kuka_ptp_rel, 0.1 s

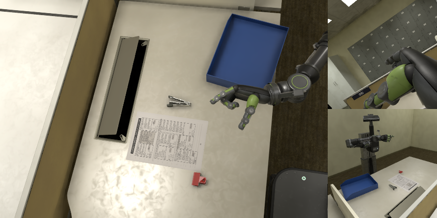R joints 151 76 55 140 30 38 -19, 474 -33 487, 51 86 -10, 85 -48 22, 61, tips 16 -2 113, 17 100 109, 6 50 74, -12 46 67, -26 44 63. Torso joints 740. Camera 468 384 1492, 17 -37 -91, -98 -18 -10

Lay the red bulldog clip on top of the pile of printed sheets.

GRIP(60.9)
SET_middle({middle_x 0.3, middle_y 0.2, middle_z -1.0})
SET_ring({ring_x -0.1, ring_y -0.1, ring_z -1.1})
SET_little({little_x -0.4, little_y -0.2, little_z -1.8})
